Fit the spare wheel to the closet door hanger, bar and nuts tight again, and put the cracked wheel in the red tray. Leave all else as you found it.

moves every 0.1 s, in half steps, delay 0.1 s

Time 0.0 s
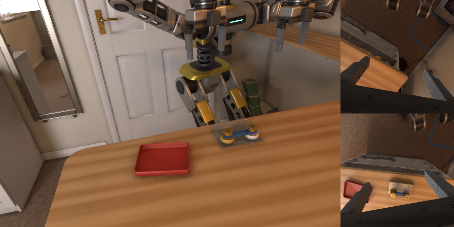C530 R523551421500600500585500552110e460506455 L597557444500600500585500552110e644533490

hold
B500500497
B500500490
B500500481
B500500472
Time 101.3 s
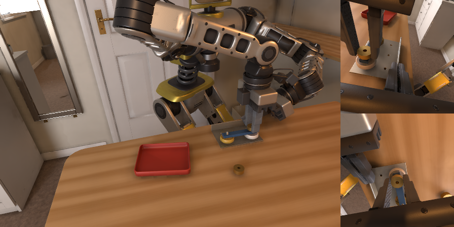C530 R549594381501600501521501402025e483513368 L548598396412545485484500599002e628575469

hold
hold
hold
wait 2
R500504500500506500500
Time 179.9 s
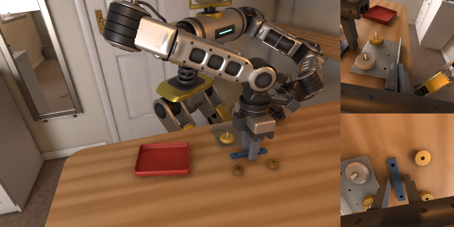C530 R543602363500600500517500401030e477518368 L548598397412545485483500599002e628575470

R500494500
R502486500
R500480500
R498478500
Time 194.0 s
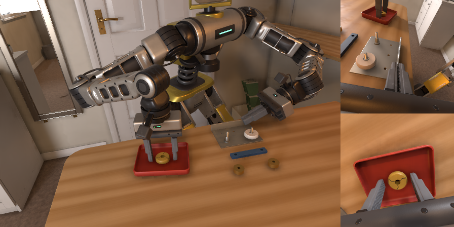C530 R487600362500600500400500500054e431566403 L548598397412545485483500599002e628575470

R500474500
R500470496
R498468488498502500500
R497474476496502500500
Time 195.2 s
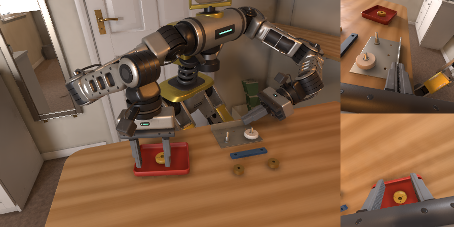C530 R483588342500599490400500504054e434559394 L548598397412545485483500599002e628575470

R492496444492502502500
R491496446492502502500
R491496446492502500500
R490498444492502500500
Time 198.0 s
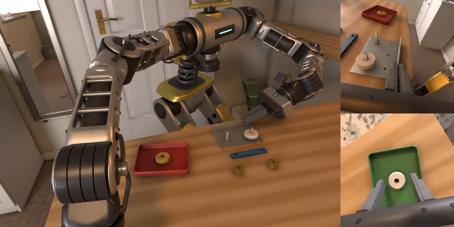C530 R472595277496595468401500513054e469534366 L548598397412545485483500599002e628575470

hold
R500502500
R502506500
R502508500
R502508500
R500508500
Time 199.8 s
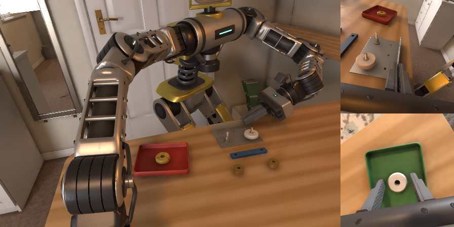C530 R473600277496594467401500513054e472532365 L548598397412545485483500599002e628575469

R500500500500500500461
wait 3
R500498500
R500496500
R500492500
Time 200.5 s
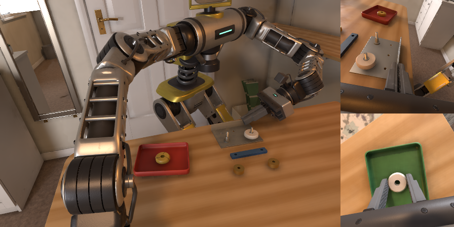C530 R473600277496594467401500513038e472532365 L548598397412545485483500599002e628575470

R500486502
R500482502
R500478500
R500474500
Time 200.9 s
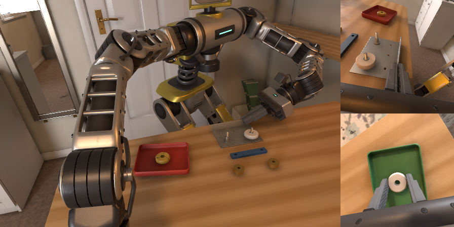C530 R473597277496594467401500513038e471531366 L548598397412545485483500599002e628575470

R500470504502498500500
R504470514500494500500
R507474522500490500500
R509478530500488500500
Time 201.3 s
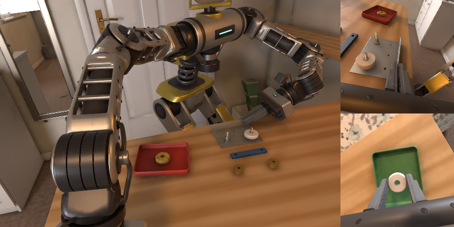C530 R473591278496594467401500511038e469527367 L548598396412545485483500599002e628575469

R511482536502486500500
R513486542502482500500
R515488544500480500500e445498530
R517488544500480500500e447508529
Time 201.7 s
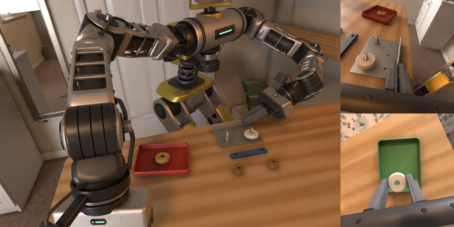C530 R476587287500595467400499497038e456522375 L548598397412545485483500599002e628575469

R519492545502480500500
R519496545502480500500
R519498547500480500500
R523498545500478500500
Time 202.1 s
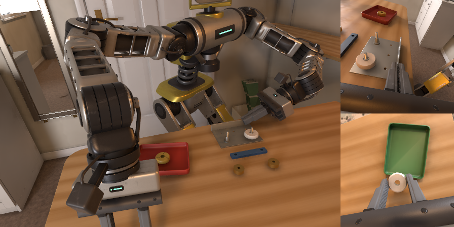C530 R480585296505595468401499484038e449524379 L548598397412545485483500599002e628575470

R523500543500476500500
R523500541502476500500
R523498541502478498500
R523500541500478498500
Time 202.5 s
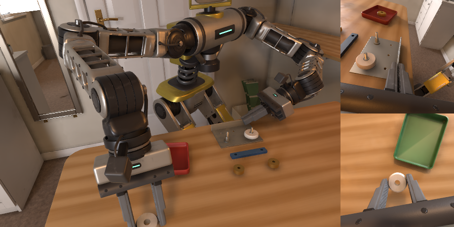C530 R485585305510595469406499466038e443526384 L548598397412545485483500599002e628575470

R521500541500476500500
R523500541502476500500
R523500539500476500500
R523500539500476500500
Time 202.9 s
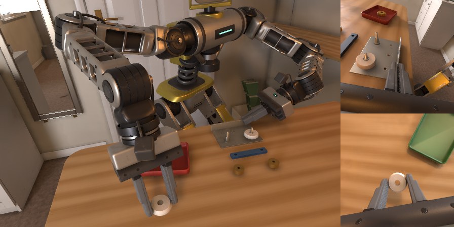C530 R490585315516595472413500450038e441522388 L548598396412545485483500599002e628575470

R523498539500476500500
R523500539502476500500
R523500539502476500500
R525502539500474500500
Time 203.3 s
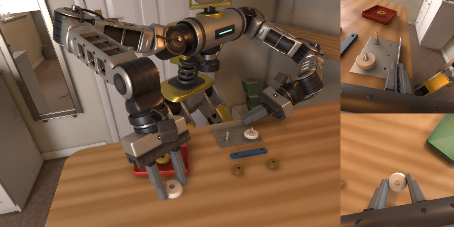C530 R496585323521595475424499435038e439519391 L548598397412545485483500599002e628575470

R525500539500474500500
R523500539500476498500
R525500539500476498500
R525500539502476500500
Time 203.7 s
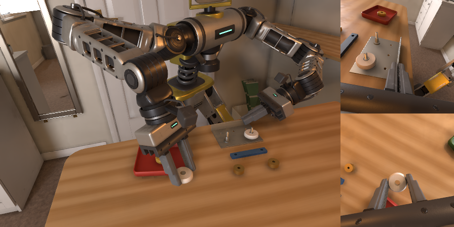C530 R501585332525595480438500421038e438518394 L548598396412545485483500599002e628575470

R525500539502476500500
R525500539500476500500
R525500539500476500500
R525500539500476500500
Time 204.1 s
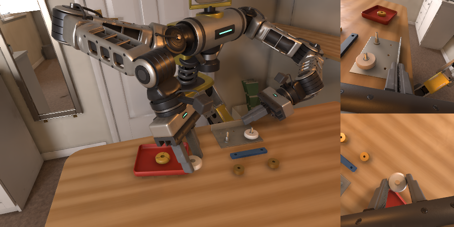C530 R507585340529595485454500411038e437518394 L548598396412545485483500599002e628575470

R525500539500476500500
R527500539500476500500
R527500539502478500500
R525500541502478500500
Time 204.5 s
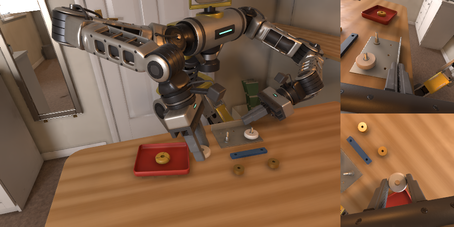C530 R513585350531595491473499404038e437519394 L548598396412545485483500599002e628575469

R527500541500478498500
R527500541500478500500
R527500541500478500500
R527500541500480500500
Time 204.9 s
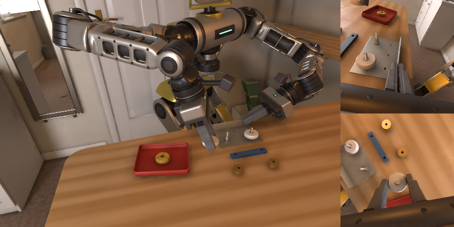C530 R519585358532595496488500401038e438521392 L548598396412545485483500599002e628575469

R527500541502480500500
R525500539502482500500
R523502539500484500500
R521506535500488500500
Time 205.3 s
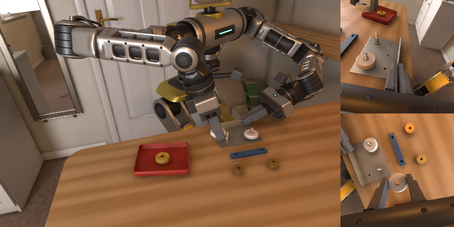C530 R525585367532595501503500400038e439526389 L548598396412545485483500599002e628575470

R521510531500490498500
R517514526500490498500
R515514522500492500500
R511514518500494500500
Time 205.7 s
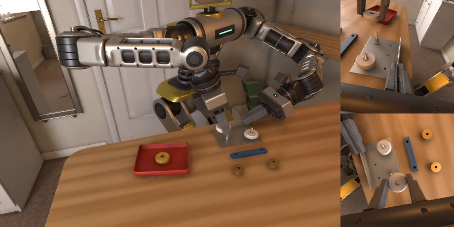C530 R529587374533594504512500401038e440531385 L548598396412545485483500599002e628575470

R510512514500496500500
R508508512500496500500
R506508510
R504506506500498500500
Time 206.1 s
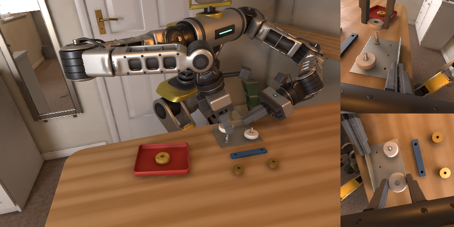C530 R531590377532595505516500401038e442538382 L548598397412545485483500599002e628575470

R504502504
hold
R500500500
hold
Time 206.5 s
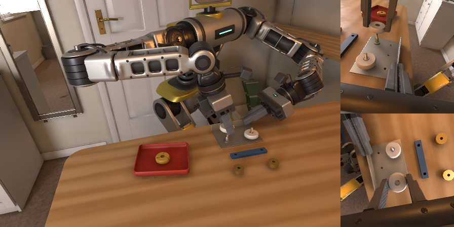C530 R532591378532595505517500401038e443540382 L548598396412545485483500599002e628575470

hold
R500502500
hold
R502504500
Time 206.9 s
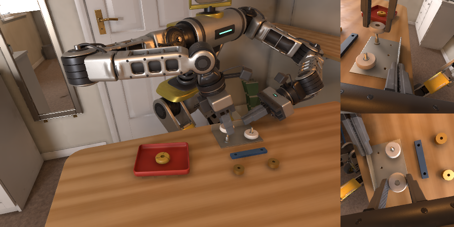C530 R532591378532595505517500401038e443540382 L548598396412545485483500599002e628575470

R502506498
R502508498
R500508500
R500508500
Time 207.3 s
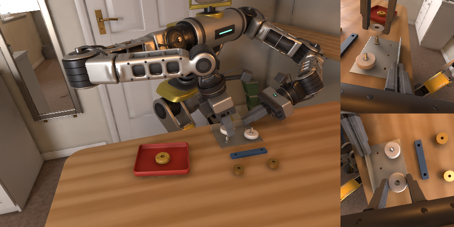C530 R533592378532595506517500401038e443541381 L548598396412545485483500599002e628575470

R500510500
R500510500
R500508500
R500506500
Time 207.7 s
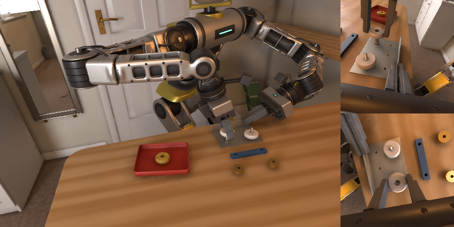C530 R533594378532595505517500401038e443541381 L548598397412545485483500599002e628575470

R500506500
hold
hold
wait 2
R502502500
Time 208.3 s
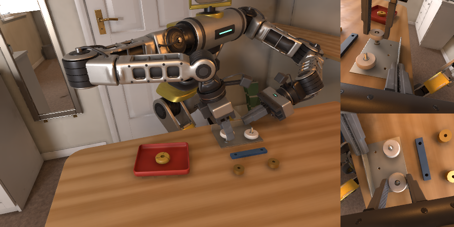C530 R532595378532595505517500401038e443541381 L548598396412545485483500599002e628575470

hold
R500504500
R500504500
R500506500
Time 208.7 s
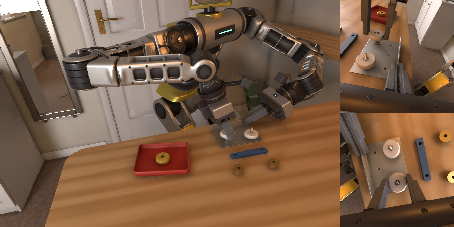C530 R533596378532595505517500401038e443542381 L548598397412545485483500599002e628575470

R498508500
R498510500
R500510500
R500508500
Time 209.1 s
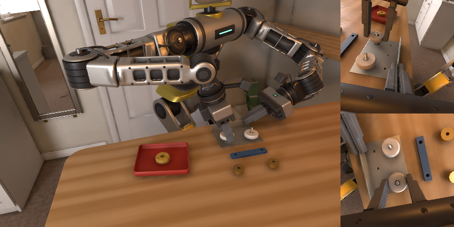C530 R532597378532595505517500401038e443542381 L548598397412545485483500599002e628575470

R500506500
R500506500
hold
R500504498
